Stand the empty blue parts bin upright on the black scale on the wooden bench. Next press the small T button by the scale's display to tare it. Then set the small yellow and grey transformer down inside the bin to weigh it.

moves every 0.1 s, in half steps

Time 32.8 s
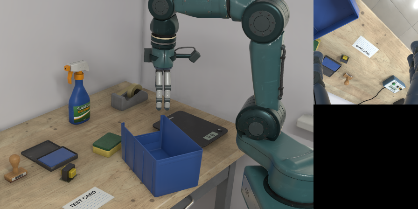C526 R507633538500600500509500400106t500437622i510562623m490562623e560576516

R502500499t500501500i500499500m500499500
R503504505499504503500t500509500i500491500m500491500
R508510514498510504500t500512500i500488500m500488500
R514520529493522508500t500511500i500489500m500489500
R522532545492532514500t500509499i500490499m500490499
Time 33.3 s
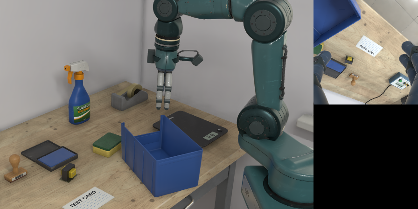C526 R508636542495600497498497400088t500448623i510550624m490550624e562576517

R531542561487542517500t500507499i500490499m500490499
R536550569482550520500t500506500i500489500m500489500
R537554576480554521500t500506500i500489500m500489500
R536556578476556519500t500506500i500495500m500495500
R535558577475554517500t500507500i500495500m500495500
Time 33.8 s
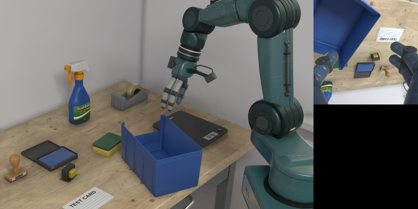C526 R517650561474596485455475414065t500458622i510537623m490537623e566577526

R535560577472552516500t500508500
R534562575471550514500i500491499m500491499
R533566573470548513500t500500499i500499500m500499500
R529564562474542511500t500501500
R525560550476534510500t500501500
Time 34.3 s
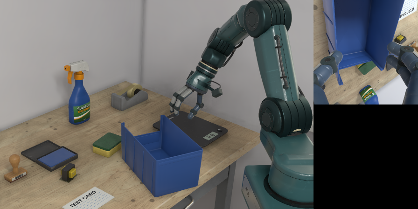C526 R525666579457587477431451446057t500462622i510533623m490533623e568585547

R518548536481524507500
R511534523488516503500
R504520511496510500500
hold
R499500498
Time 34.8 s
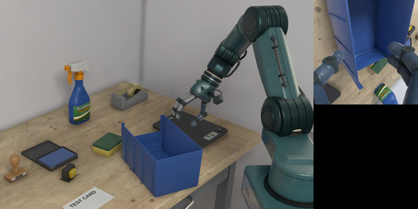C526 R528674585451583474426444462056t500464622i510535623m490535623e569591556

hold
hold
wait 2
R497498495
hold
hold
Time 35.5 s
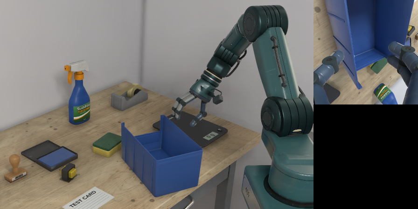C526 R528674585451583474426444461056t500464622i510535623m490535623e569591556

hold
R499512498t500505500i500495500m500495500
R500528496t500512500i500488500m500488500
R500546496t500512500i500488500m500488500
R499560498i500492500m500492500
R499566498500498500500t500509498i500493499m500493499
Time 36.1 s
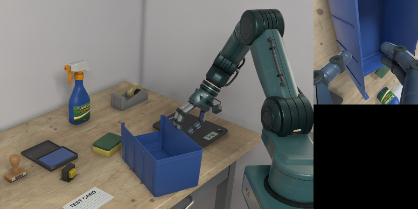C526 R528683585451583474426444461035t500475622i510524623m490524623e568595560

R499562498t500503500i500497500m500497500
R499548498t500508498i500494499m500494499
R501532497t500517494i500487496m500487496
R501516497t500503500i500497500m500497500
Rt500495502i500502501m500502501
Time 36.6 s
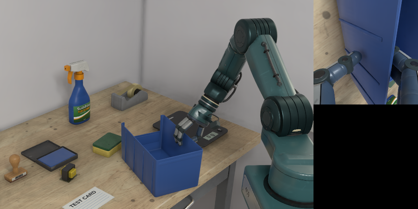C526 R528694585451583473427444461010t500489619i510514621m490514621e566602565

hold
R499498498
Rt500503500i500496500m500496500
Rt500505500
hold
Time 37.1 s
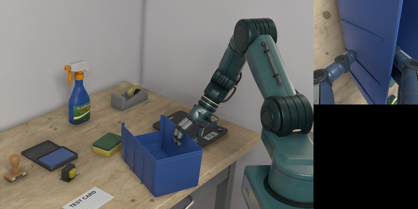C526 R528694585451583474427444461020t500483622i510517623m490517623e566602565

Rt500505500i500495500m500495500
Rt500505500i500496500m500496500
Rt500505500i500496500m500496500
Rt500505500i500496500m500496500
Rt500505500i500496500m500496500
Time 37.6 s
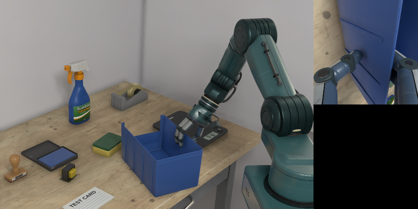C526 R528694585451583474427444461007t500489622i510511623m490511623e566602565

Rt500505500i500496500m500496500
Rt500505500i500495500m500495500
Rt500501500i500499500m500499500
Rt500512493i500490495m500491495
Rt500523485i500481490m500482490
Rt500530477i500475485m500475485
